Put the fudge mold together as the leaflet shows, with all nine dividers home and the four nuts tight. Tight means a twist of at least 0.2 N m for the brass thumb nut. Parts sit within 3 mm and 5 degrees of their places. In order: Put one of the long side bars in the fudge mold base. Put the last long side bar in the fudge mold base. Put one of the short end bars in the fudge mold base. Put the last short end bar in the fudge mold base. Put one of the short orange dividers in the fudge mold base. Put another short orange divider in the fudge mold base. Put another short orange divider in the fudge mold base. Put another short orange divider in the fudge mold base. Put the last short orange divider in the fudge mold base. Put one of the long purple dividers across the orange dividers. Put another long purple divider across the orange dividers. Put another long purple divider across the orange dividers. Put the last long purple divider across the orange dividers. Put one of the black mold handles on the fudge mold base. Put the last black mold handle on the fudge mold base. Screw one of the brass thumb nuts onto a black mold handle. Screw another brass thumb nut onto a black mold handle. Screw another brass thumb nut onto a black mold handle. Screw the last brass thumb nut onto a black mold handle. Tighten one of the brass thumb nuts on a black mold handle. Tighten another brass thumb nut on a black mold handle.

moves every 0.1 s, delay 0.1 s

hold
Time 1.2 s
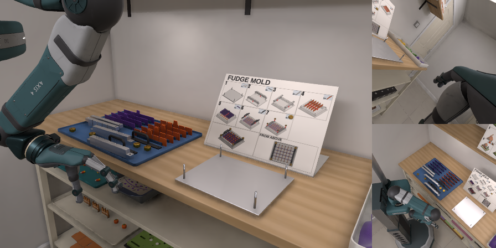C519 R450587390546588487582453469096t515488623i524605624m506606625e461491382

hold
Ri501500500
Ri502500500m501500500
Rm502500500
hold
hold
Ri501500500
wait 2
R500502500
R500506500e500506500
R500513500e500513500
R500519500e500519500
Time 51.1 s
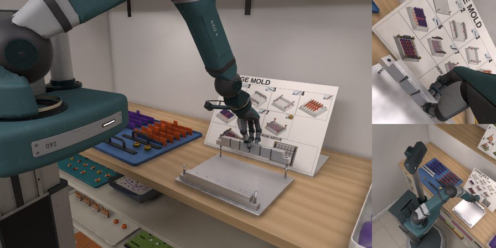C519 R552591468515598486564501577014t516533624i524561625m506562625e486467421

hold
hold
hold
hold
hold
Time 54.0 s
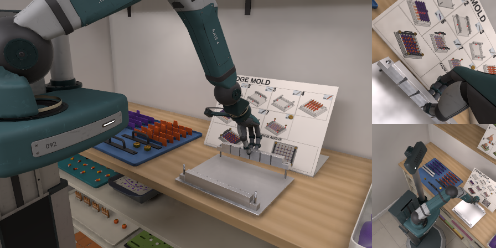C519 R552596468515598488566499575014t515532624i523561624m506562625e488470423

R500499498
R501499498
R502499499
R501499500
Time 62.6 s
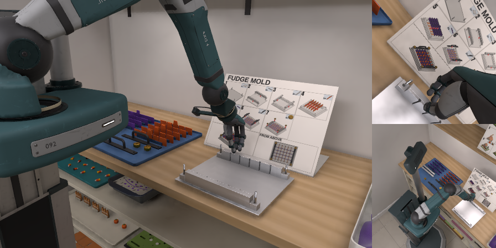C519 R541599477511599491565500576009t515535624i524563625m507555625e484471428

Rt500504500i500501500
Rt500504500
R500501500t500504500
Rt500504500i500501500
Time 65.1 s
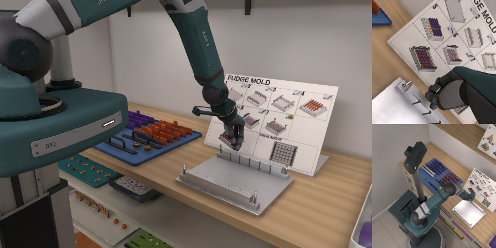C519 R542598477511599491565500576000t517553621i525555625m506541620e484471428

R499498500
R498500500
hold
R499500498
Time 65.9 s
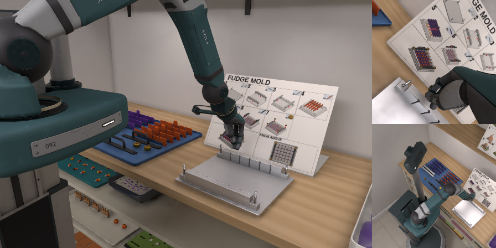C519 R541598477511599491565500576000t517553621i525555625m506541620e484470428

hold
R499500501
hold
R499500500
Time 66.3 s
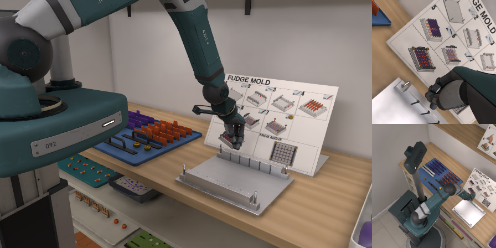C519 R542598477511599491565500576000t517553621i525555625m506541620e484471428

R499499499
R500500499
R500502499
R500505499
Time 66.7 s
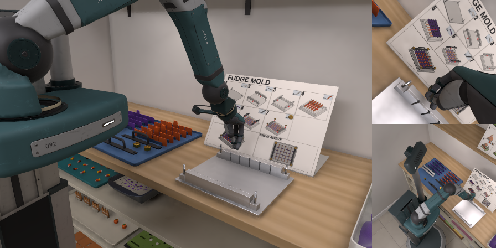C519 R541598477511599491565500576000t517553621i525555625m506541620e484471428

R500506500
R500506500
R500506500
R500506499
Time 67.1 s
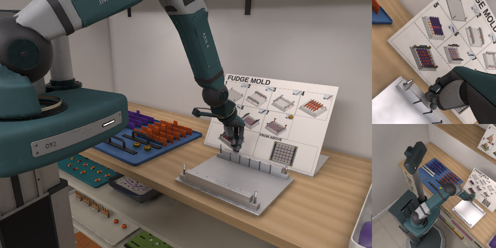C519 R542600477511599491565500576000t516553621i525554625m506541620e485472428

R499508499m499498499
R499511499
R499513499
R499515498
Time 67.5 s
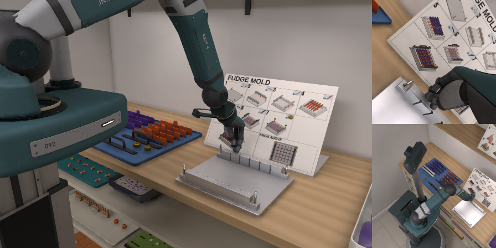C519 R542600477512599492565498576000t516552621i524553624m505541619e485473429

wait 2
Ri497491497
hold
R498513496t503517491m500499500
R499506496t502510495i498495499m500503502
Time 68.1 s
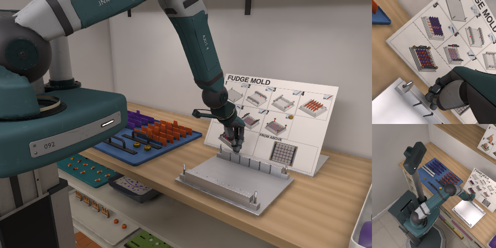C519 R542601478512599493565498576000t515552621i523551624m505540619e485473429

R499498496t501496500i500501500m501509504
R499487497t500474503i500516501m502526506
R500478498t500473503i500516501m501524505
R500482499i500513501
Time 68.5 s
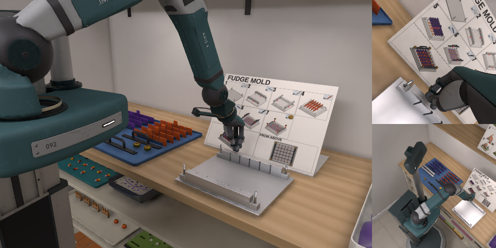C519 R541597477511599491565500576000t517545622i524560625m506550621e483469427

R501493499i500506500m500512502
R501500500
hold
hold
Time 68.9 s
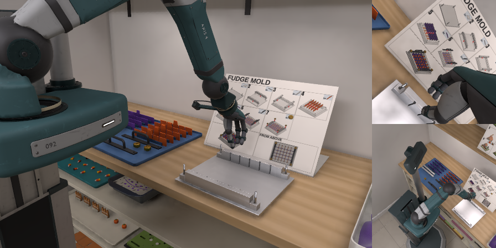C519 R542594477511599491565500576029t516525624i524569625m507568625e483468427

R499492493498498499500
R498486485494495499500
R496484470487489499500
R494487456482483500500
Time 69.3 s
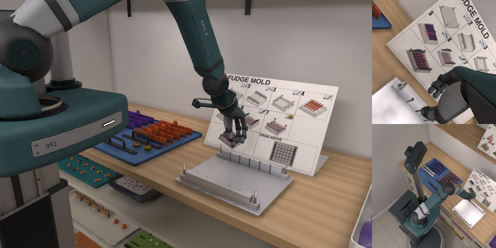C519 R541590473512598486560504580029t516525624i524570625m507569625e481462423

R492492448480481501500
R492495445480480502500
R492497445481479503500
R492498445482479505500
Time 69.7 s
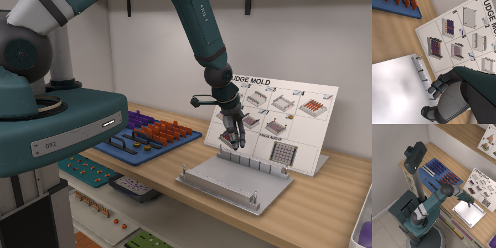C519 R538587451519591464537528589029t516525624i524570625m507569625e480455415

R492498444483479506500
R492498442484479507500
R493496442486480508500
R494495441488480509500
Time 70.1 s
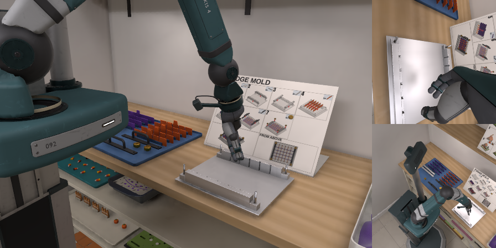C519 R534585428525583450507550586029t516525624i524570625m507569625e481452407

R494496442489481510500
R492498442491481511500
R492497442493482511500
R492496442495483512500
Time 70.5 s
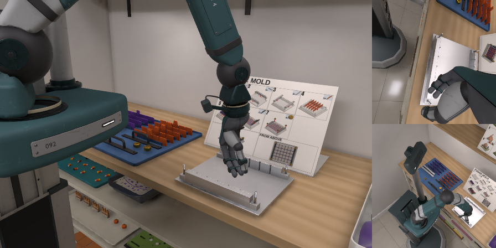C519 R532584404529579446476561576029t516525624i524570625m507569625e482449396

R493496442497484513500
R494496443499484513500
R494497442501485513500
R492497441503486513500
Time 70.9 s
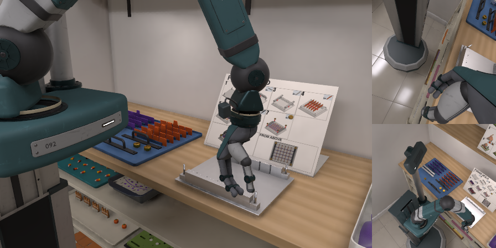C519 R529582380527582450448556565029t516525624i524570625m507569625e484449384

R493495442506487513500
R493493444508487513500
R494493445510488512500
R494495447511489510500
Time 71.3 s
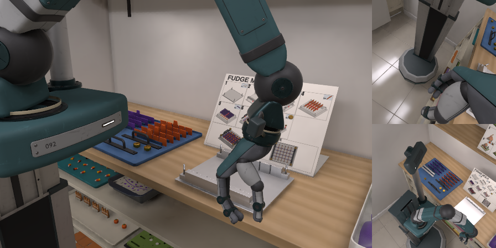C519 R525580355520591463428539557029t516525624i524570625m507569625e485452368

R495497457510491507500
R496498470508494505500
R499499486504497503500
hold
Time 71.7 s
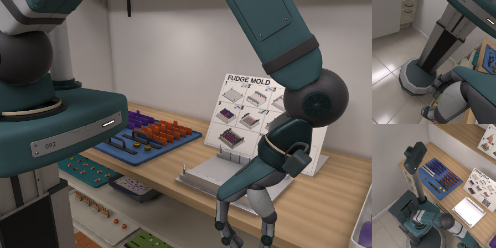C519 R523579338515596478418524552029t516525624i524570625m507569625e486455358

R501500502
R500500502500500500500
hold
hold
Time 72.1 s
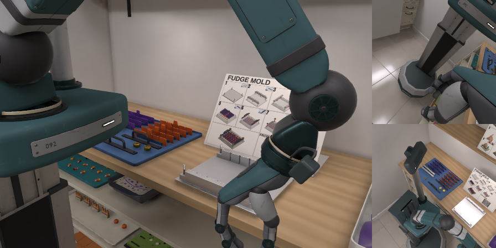C519 R523579339514597478418524552029t516525624i524570625m507569625e486455358

B495500500
B486500499
B476500498
B467500498
